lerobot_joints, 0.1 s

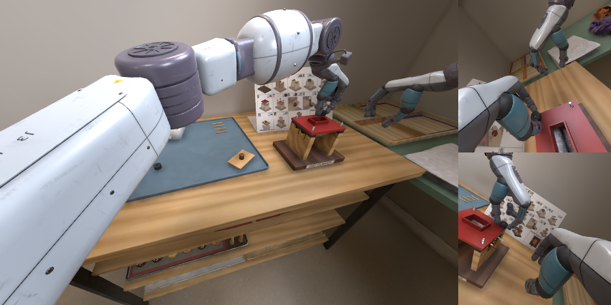R joints 138 89 -87 101 90 -61 7, 704 -590 166, 11 5 -99, 99 11 11, 45, tips 22 25 153, 29 90 155, 6 91 154. L joints 136 -13 -86 51 101 -61 -8, 782 -430 168, 0 0 -100, -31 95 0, 11, tips 21 -36 153, 24 -81 155, 9 -55 88. Torso joints 284. Camera 262 -9 405, 78 -8 -62, -11 -99 0
{"right_j1.pos": 137.5, "right_j2.pos": 88.7, "right_j3.pos": -87.0, "right_j4.pos": 100.5, "right_j5.pos": 90.3, "right_j6.pos": -61.0, "right_j7.pos": 6.7, "right_grip.pos": 38, "right_thumb_x.pos": 21.7, "right_thumb_y.pos": 24.8, "right_thumb_z.pos": 152.8, "right_index_x.pos": 29.5, "right_index_y.pos": 90.4, "right_index_z.pos": 154.6, "right_middle_x.pos": 6.0, "right_middle_y.pos": 90.9, "right_middle_z.pos": 154.2, "left_j1.pos": 135.7, "left_j2.pos": -13.2, "left_j3.pos": -86.1, "left_j4.pos": 51.2, "left_j5.pos": 100.8, "left_j6.pos": -60.6, "left_j7.pos": -7.5, "left_grip.pos": 10, "left_thumb_x.pos": 21.1, "left_thumb_y.pos": -36.1, "left_thumb_z.pos": 153.0, "left_index_x.pos": 24.0, "left_index_y.pos": -81.0, "left_index_z.pos": 154.6, "left_middle_x.pos": 8.8, "left_middle_y.pos": -55.0, "left_middle_z.pos": 87.8, "t1.pos": 284.5}

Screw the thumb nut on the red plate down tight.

{"right_j1.pos": 137.5, "right_j2.pos": 88.7, "right_j3.pos": -87.0, "right_j4.pos": 100.5, "right_j5.pos": 90.3, "right_j6.pos": -61.0, "right_j7.pos": 6.7, "right_grip.pos": 38, "right_thumb_x.pos": 21.9, "right_thumb_y.pos": 24.0, "right_thumb_z.pos": 152.9, "right_index_x.pos": 29.4, "right_index_y.pos": 90.4, "right_index_z.pos": 154.7, "right_middle_x.pos": 6.0, "right_middle_y.pos": 90.8, "right_middle_z.pos": 154.3, "left_j1.pos": 135.7, "left_j2.pos": -13.2, "left_j3.pos": -86.1, "left_j4.pos": 51.2, "left_j5.pos": 100.8, "left_j6.pos": -60.6, "left_j7.pos": -7.5, "left_grip.pos": 0, "left_thumb_x.pos": 20.2, "left_thumb_y.pos": -46.1, "left_thumb_z.pos": 151.9, "left_index_x.pos": 24.2, "left_index_y.pos": -70.9, "left_index_z.pos": 152.7, "left_middle_x.pos": 8.8, "left_middle_y.pos": -54.9, "left_middle_z.pos": 87.8, "t1.pos": 284.5}
